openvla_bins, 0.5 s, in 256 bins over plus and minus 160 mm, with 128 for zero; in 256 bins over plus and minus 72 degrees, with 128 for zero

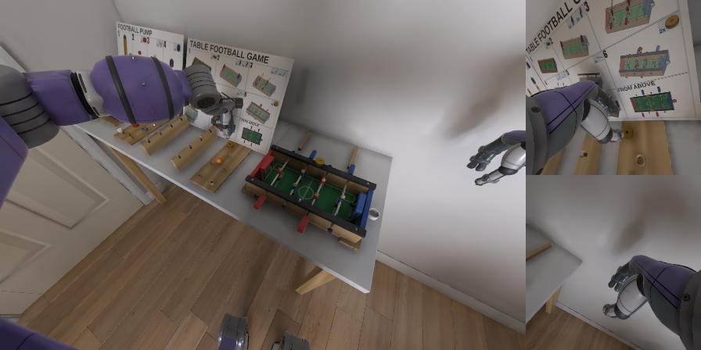R 488 -6 393, 0 62 78, 50 -68 54, 34, tips 15 22 124, 23 72 126, 6 72 126, -10 40 66. L -119 -155 606, 1 61 79, -1 79 -61, 35, tips 15 -22 125, 24 -72 126, 6 -72 125, -10 -40 66. Base. Head 14 52. Camera 1234, 0 -62 -78

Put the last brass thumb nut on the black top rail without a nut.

128 128 128 128 128 128 91 128 128 128 128 128 128 128 128 128 128 128 128 128 137 139 128 128 128 92 128 128 128 128 128 128 128 128 128 128 128 128 128 128 128 128 128
